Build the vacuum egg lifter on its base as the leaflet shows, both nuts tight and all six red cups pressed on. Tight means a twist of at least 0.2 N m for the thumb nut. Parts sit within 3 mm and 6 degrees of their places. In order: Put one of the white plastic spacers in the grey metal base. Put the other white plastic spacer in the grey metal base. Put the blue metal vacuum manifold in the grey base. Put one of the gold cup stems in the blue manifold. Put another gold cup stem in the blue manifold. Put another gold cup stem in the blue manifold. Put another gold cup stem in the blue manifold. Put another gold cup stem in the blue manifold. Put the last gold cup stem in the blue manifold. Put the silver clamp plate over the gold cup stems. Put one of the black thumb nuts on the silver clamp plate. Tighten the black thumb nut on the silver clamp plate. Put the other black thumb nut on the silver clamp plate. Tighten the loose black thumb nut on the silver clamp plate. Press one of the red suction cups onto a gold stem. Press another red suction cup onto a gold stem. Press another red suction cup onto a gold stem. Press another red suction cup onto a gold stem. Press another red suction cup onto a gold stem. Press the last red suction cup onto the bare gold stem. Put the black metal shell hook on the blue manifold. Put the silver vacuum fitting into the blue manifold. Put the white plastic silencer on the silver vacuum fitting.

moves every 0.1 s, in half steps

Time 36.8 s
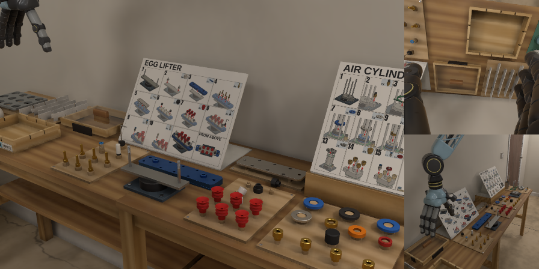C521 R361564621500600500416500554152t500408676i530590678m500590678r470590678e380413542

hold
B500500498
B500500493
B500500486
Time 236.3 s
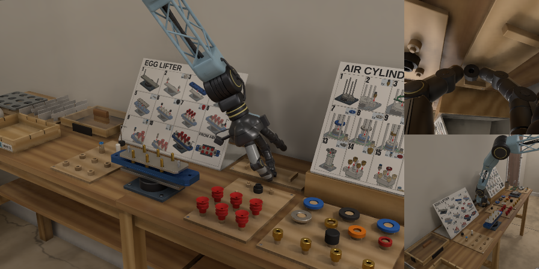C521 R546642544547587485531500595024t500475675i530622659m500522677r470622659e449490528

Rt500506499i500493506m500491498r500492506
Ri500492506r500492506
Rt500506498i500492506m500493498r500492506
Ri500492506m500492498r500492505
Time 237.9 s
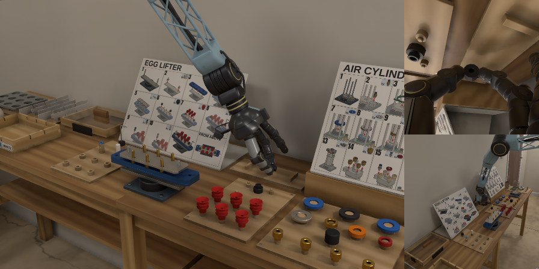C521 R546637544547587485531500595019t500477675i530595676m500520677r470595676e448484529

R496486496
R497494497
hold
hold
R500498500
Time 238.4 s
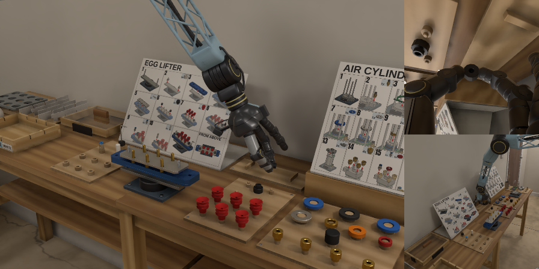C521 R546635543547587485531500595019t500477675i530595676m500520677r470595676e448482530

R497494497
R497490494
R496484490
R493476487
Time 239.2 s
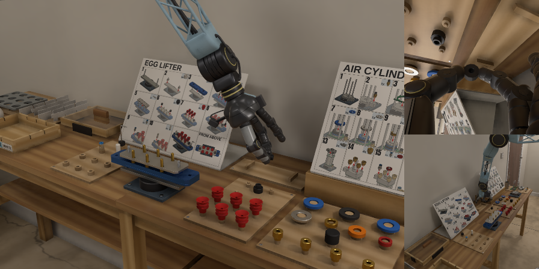C521 R542625538547587485531499595019t500477675i530595676m500520677r470595676e445470532

R478464471504504510500
R478474477508506520500
R481482480510506526500
R479488481513506529500
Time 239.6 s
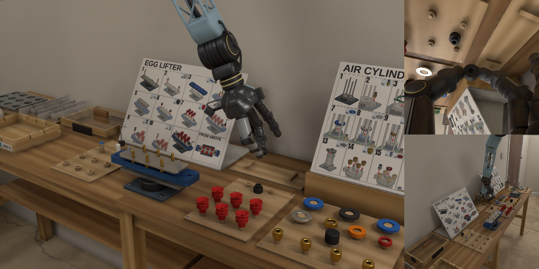C521 R537619532537592488534498594019t500477675i530595676m500520677r470595676e455455526

R477488484513506532500
R478488485513506532500
R478488485516506532500
R478488485516506532500
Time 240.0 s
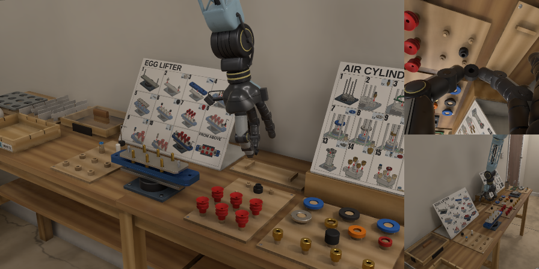C521 R531617529517598496538497592019t500477675i530595676m500520677r470595676e477444507

R478488485516506532500
R478490485514506530500
R478492485514506530500
R478492485516506532500
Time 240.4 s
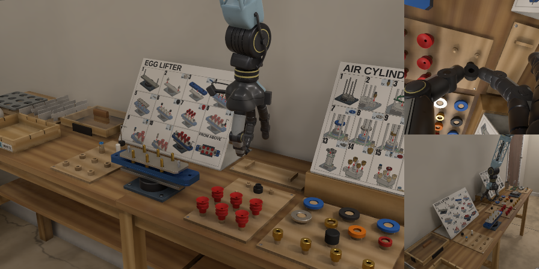C521 R525615526497600506543496590019t500477675i530595676m500520677r470595676e494441486

R478490482516508532500
R479490481516508532500
R478492482516506532500
R477492484516506532500
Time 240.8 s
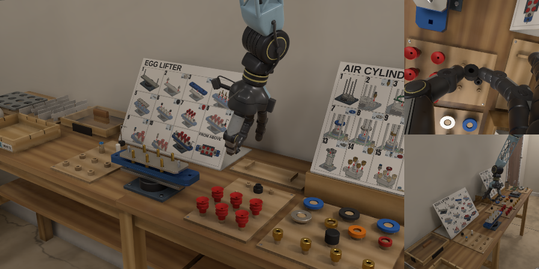C521 R520613523476596517547497588019t500477675i530595676m500520677r470595676e506445464

R477494484514506530500
R477494484514506530500
R477494484516506532500
R478494482516506532500
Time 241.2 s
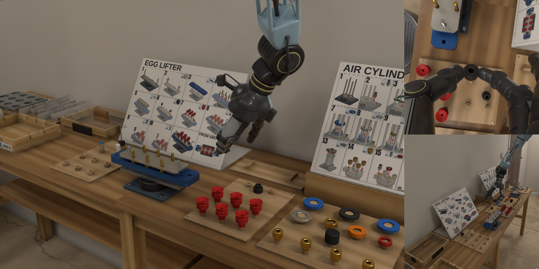C521 R514611520458587527551498586019t500477675i530595676m500520677r470595676e513454447

R472500482514506530500
R464506485516506529500
R457514486517508530500
R452520484519506529500
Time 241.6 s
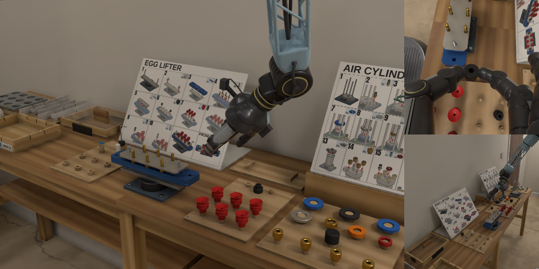C521 R507611517443573538555500583019t500477675i530595676m500520677r470595676e516466432

R448524485519506526500
R447528487518506525500
R455530490515504522500
R469532493511502517500
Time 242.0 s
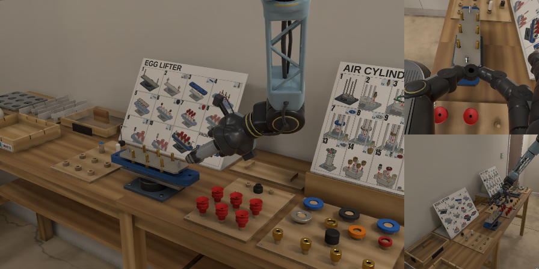C521 R496617514433556548558500581019t500477675i530595676m500520677r470595676e516483421

R483530497505502509500
R492528500
R497522500
R500516500500500500500
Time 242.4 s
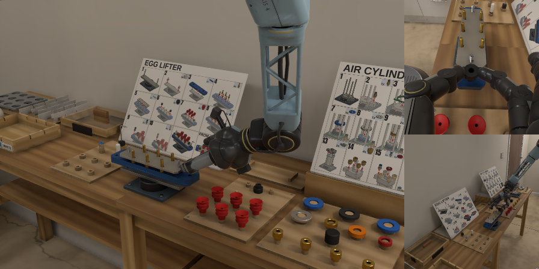C521 R494622514431552550559500581019t500477675i530595676m500520677r470595676e515491420

R501508499
hold
R500500500
hold
hold
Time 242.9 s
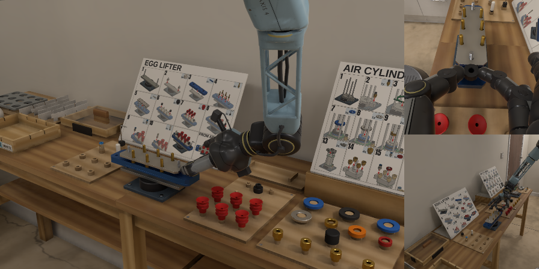C521 R494624514431552550559500581019t500477675i530595676m500520677r470595676e514492420

R500502497
R500504497
R500506500
R501504501
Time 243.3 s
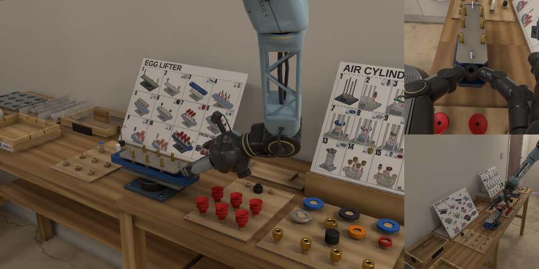C521 R494625513431552550559500581019t500477675i530595676m500520677r470595676e514493420

R500502500
R500502500
hold
R500502500
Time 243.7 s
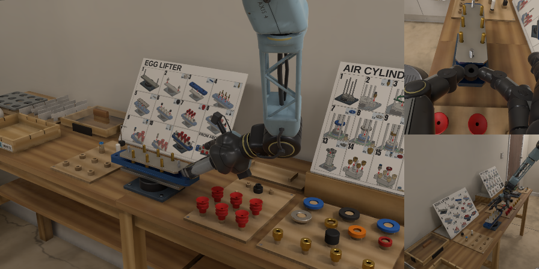C521 R494625514431552550559500581019t500477675i530595676m500520677r470595676e514493420

R499502499
R499502499
R499502501
R499502501
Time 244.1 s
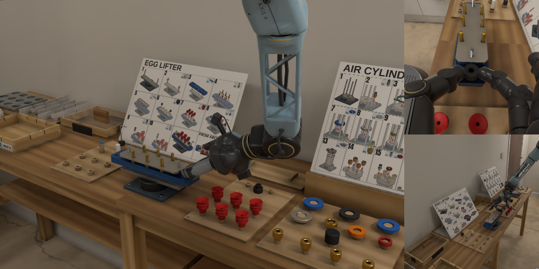C521 R494626513431552550559500581019t500477675i530595676m500520677r470595676e514494420

R500504500
R500500500
hold
hold
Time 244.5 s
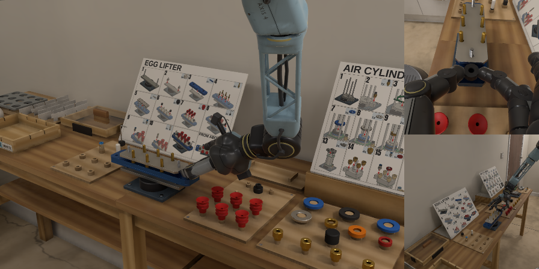C521 R494626514431552550559500581019t500477675i530595676m500520677r470595676e514494420

hold
hold
Rt500505499m500490497
Rt500504499m500492497
Rt500501500m500497499
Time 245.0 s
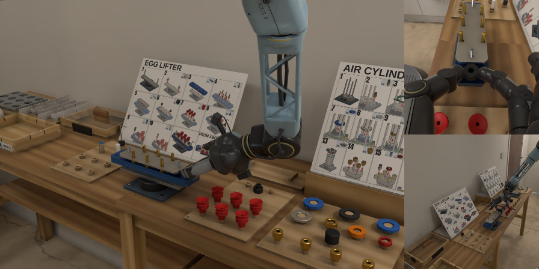C521 R494625513431552550559500581019t500477676i530595676m500519677r470595676e514494420

Rt500500499m500501500
hold
Rt500499500m500501500
Rm500501500
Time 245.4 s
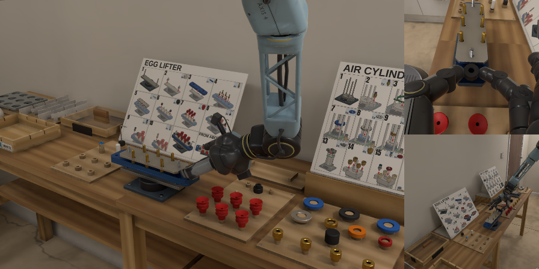C521 R494626513431552550559500581022t500476675i530595676m500521678r470595676e514494420

Rt500498500m500501500
Rt500495500i500502499m500505500r500502499
Rt500493500i500515492m500507500r500515492
Ri500517491r500520489
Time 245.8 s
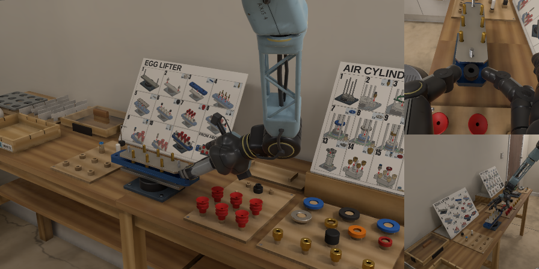C521 R494626514431552550559500581033t500471675i530604672m500527678r470604672e514494420

Ri500516490r500519488
Ri500514490r500515489
Ri500512490r500510492
Ri500509493r500506495
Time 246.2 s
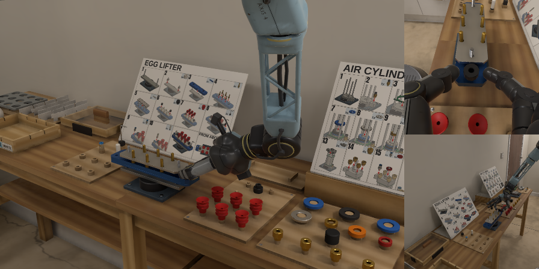C521 R494626514431552550559500581037t500468676i530621660m500529678r470622659e514494420

Rr500503497
hold
Ri500501499
Rr500501499
R500498500499500499500
R500496500496500496500m500501500
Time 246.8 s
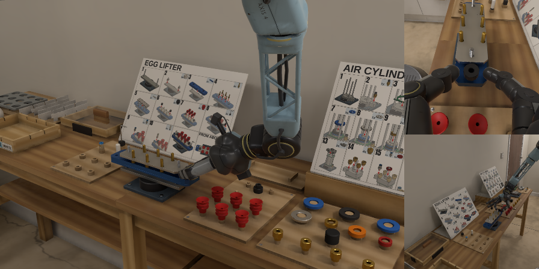C521 R494625513431553550559500581037t500468676i530625657m500529678r470624657e514493420

R499496501495500491500
R497496503492500488500
R496496501489500485500
R499492501486500483500t500499500m500501500
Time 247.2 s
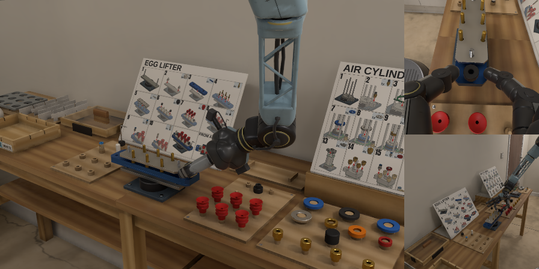C521 R494625514436561547559500581038t500468676i530625657m500530678r470624657e515486423

R499492501487500480500
R497490503485500478500t500499500
R496490501484500477500t500499500
R496490504484500477500t500499500m500501500
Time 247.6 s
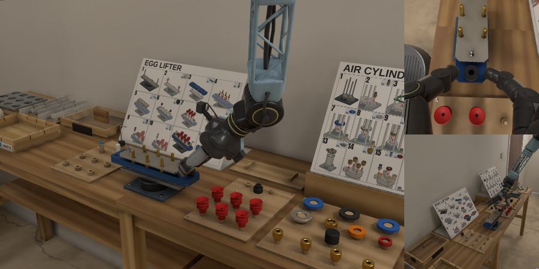C521 R493623514446574540559500581040t500467676i530625657m500530678r470624657e516472430

R496492504482498478500
R496494501482498478500
R496494501484498477500
R494496503484500477500
